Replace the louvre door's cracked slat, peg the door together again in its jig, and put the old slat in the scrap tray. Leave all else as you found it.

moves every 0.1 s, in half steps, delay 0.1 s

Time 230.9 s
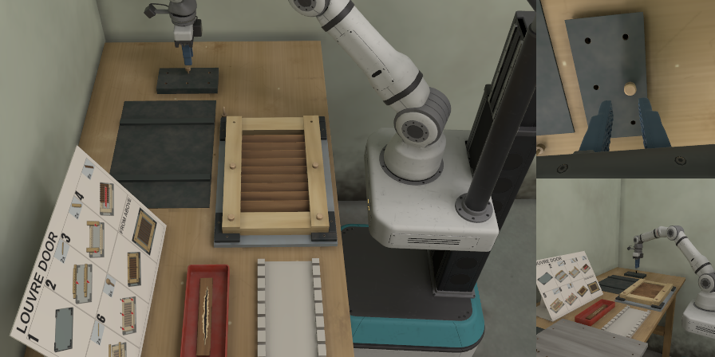C549 R446783604500600500499500600027e526702564

R496520505
R498514499
R501508498
hold
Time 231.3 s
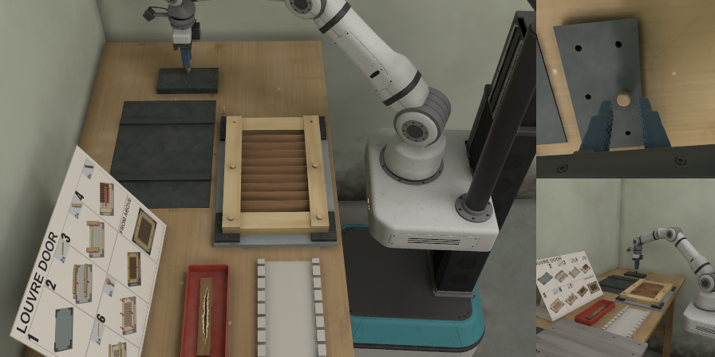C549 R444787606500600500499500600027e524704566

hold
hold
R498504499
R496508499
R496514499
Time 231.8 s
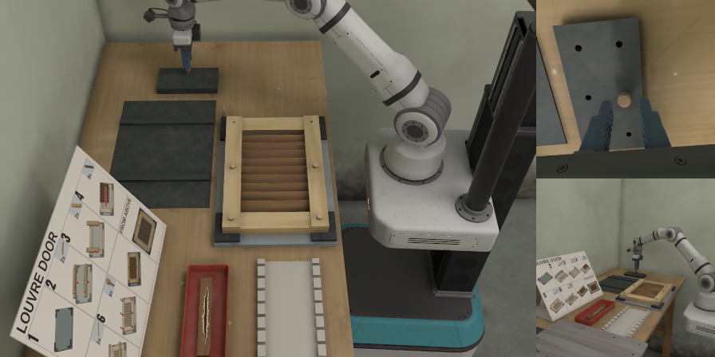C549 R445787606500600500499500600027e524704566

R496516499
R498518499
R500516500
R500512500
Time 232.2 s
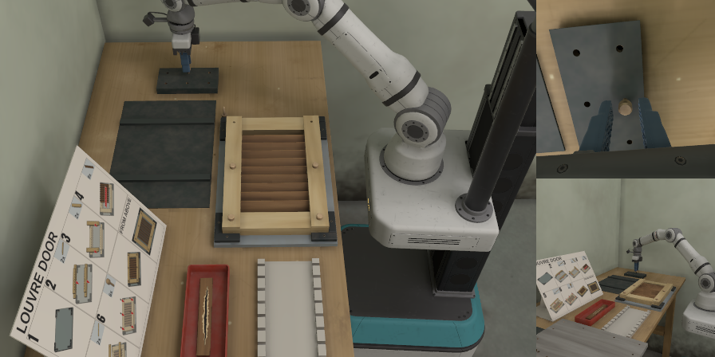C549 R444791606500600500499500600027e523706566

R500508500
R500506500
hold
hold
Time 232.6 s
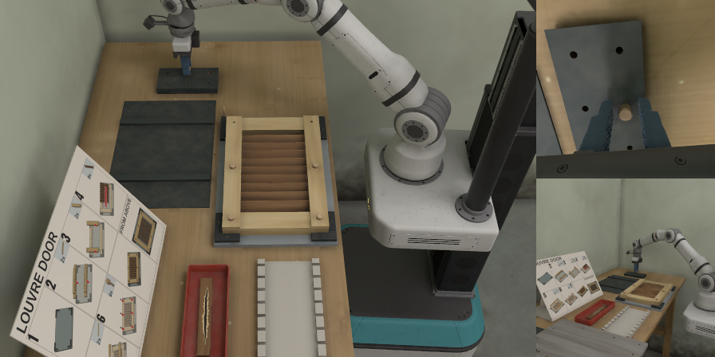C549 R444793606500600500499500600027e523706566

hold
R500498500500500500474
hold
hold
hold
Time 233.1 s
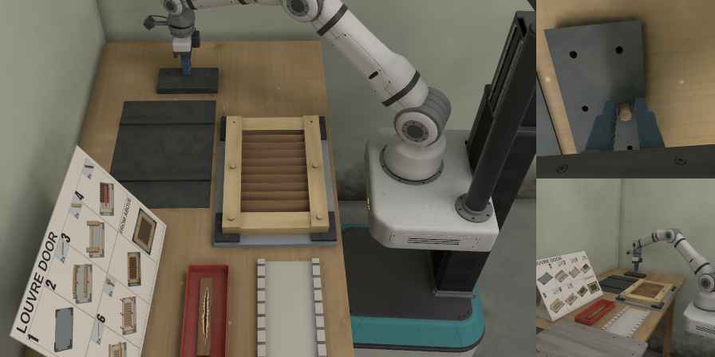C549 R444793606500600500499500600015e523706566

hold
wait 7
R500494500
R500486500
R500476500
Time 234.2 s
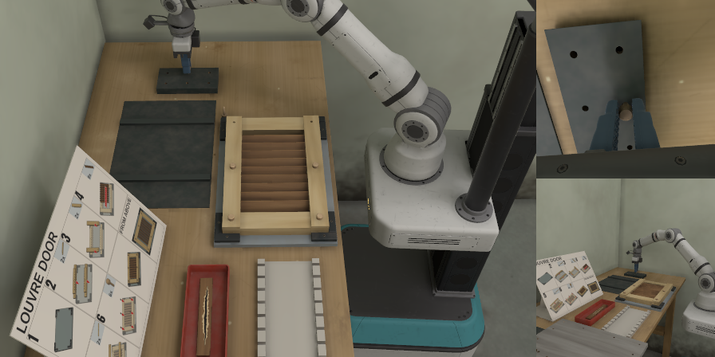C549 R444792606500600500499500600014e523706566

R500468500
R500462500
R499458502
R502452501
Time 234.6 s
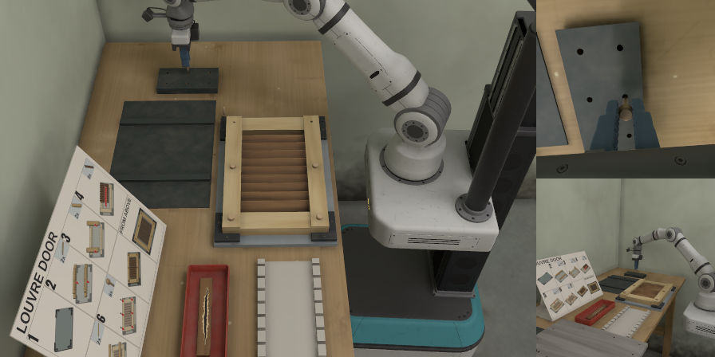C549 R444786606500600500499500600014e524705565

R510450494
R526460480
R547474467
R566490456
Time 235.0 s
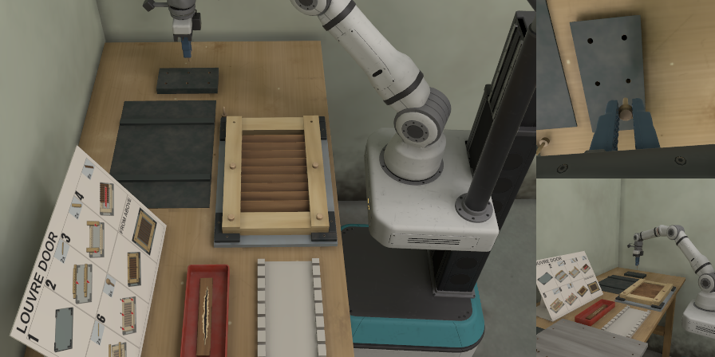C549 R447777603500600500499500600014e527701564

R581498448
R589500442
R588498439
R587496441
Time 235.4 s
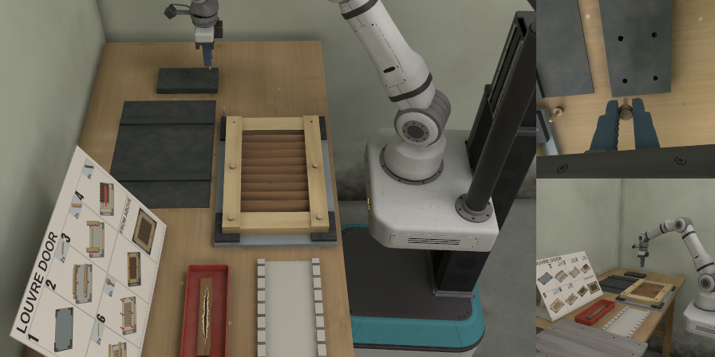C549 R463777593500600501499499600014e540687556

R587496441
R587498441
R588498439
R590500440
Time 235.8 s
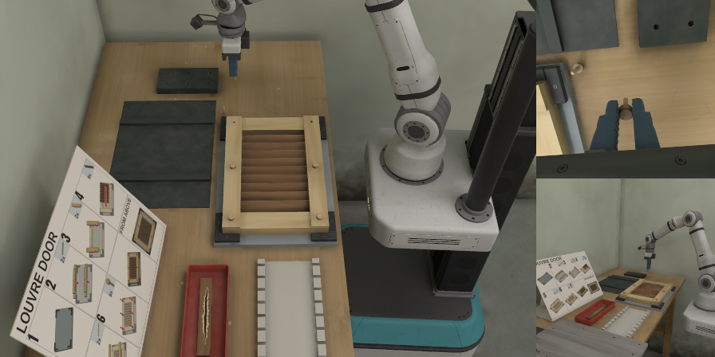C549 R480776581500600501499499600014e555677548

R590498440
R591498442
R591496442
R593496441
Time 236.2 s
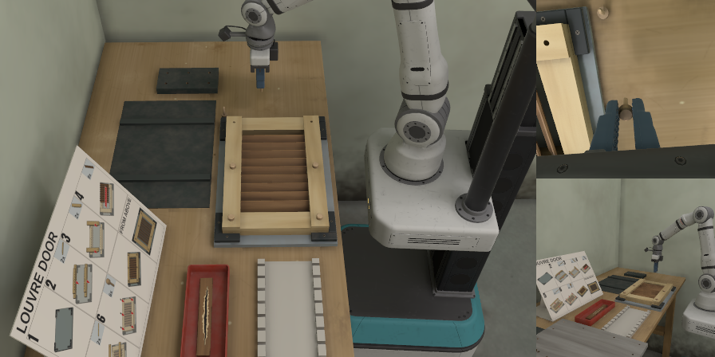C549 R498776569500600501499499600014e570671540

R592496439
R585498443
R575498448
R563498453
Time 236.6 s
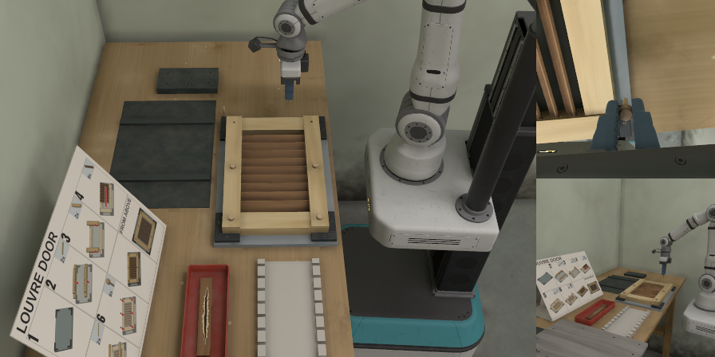C549 R516776557499600501499499600014e589667533

R555500459
R544502469
R533506480
R520510487
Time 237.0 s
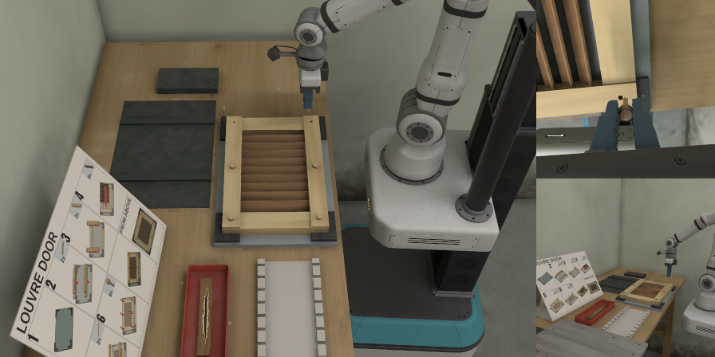C549 R527776550500600501499499600014e601668529

R512516493
R507518498
R502516501
R500510500
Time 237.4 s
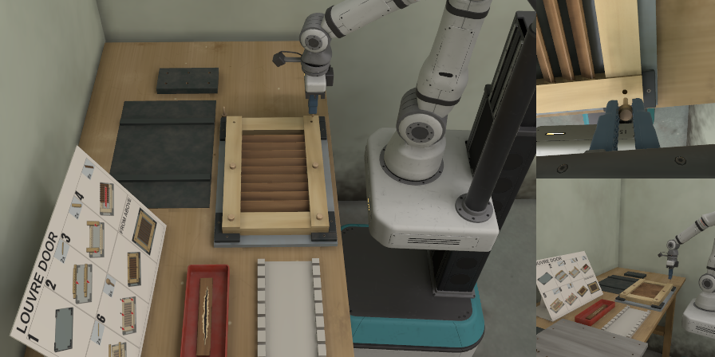C549 R529779549500600500499500600014e603668528

hold
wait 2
R499502502
R498504501501500502500
R498506501
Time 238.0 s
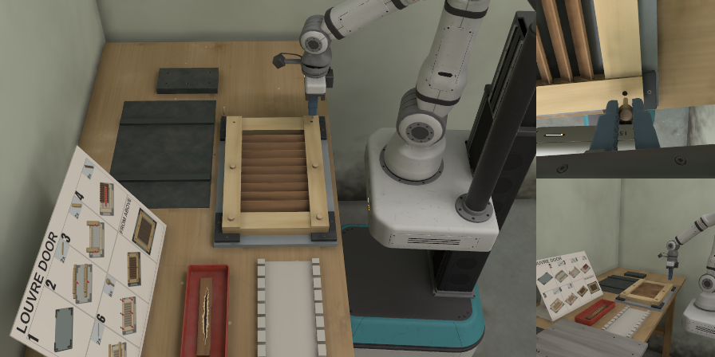C549 R529780549500600500499500600014e602668529

R496506499502500501500
R496506499502500501500
R496504501
hold
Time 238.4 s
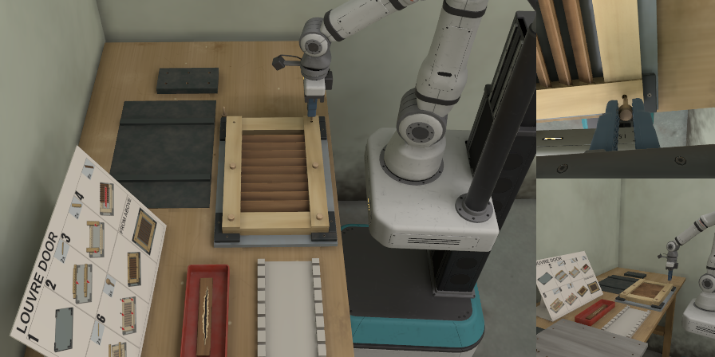C549 R528781549499600502499498600014e601668529

hold
R498500499
hold
hold
R501500498
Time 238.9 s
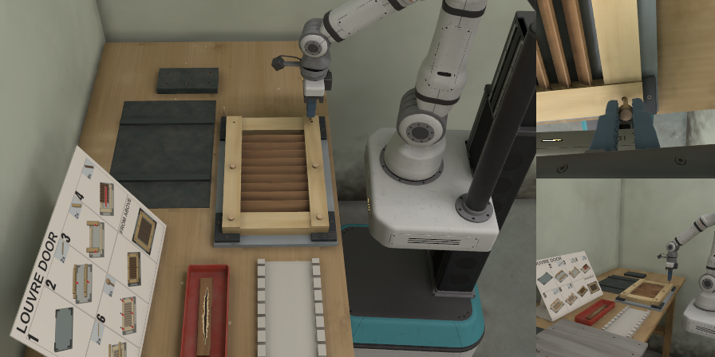C549 R528782549499600502499498600014e601668529

R501502498
R500504500
R500508500
R502508501
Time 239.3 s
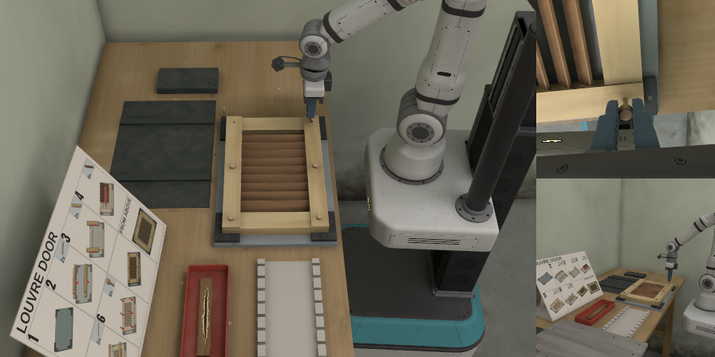C549 R528782549499600502499498600014e600667529

R502510499
R501514498
R501522498
hold
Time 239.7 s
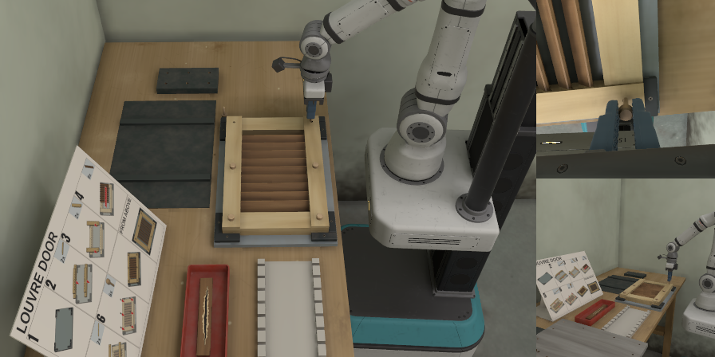C549 R528783549498600502499498600014e600667529

hold
hold
R502508499
R502502499
hold
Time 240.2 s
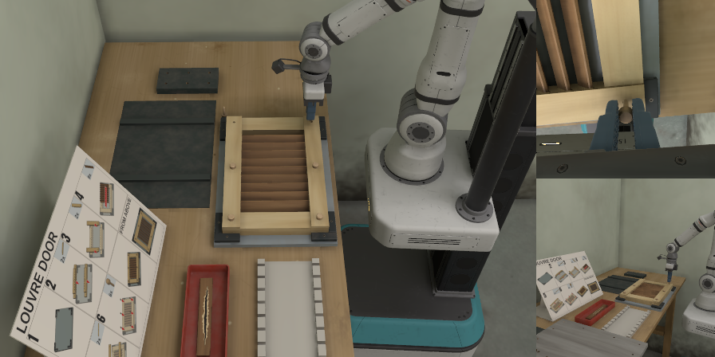C549 R528784549498600502499498600014e599667529

R504502499
hold
R502500501
R500504500
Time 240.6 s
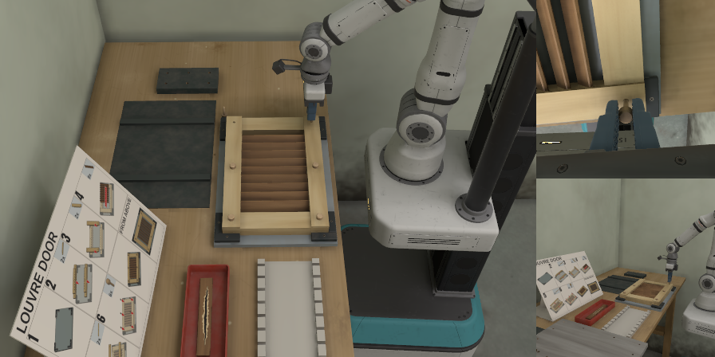C549 R529784548499600502499498600014e599668529

R500506500
hold
hold
hold
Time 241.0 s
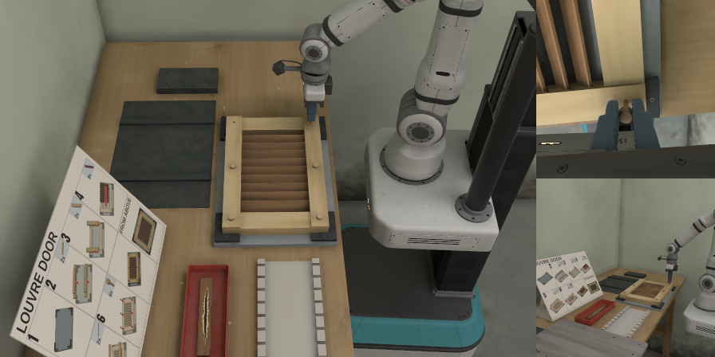C549 R529785548499600502499498600014e599667529

R500502500498500499500
R500504500496500501500
R502506501
R502508501
R500508500
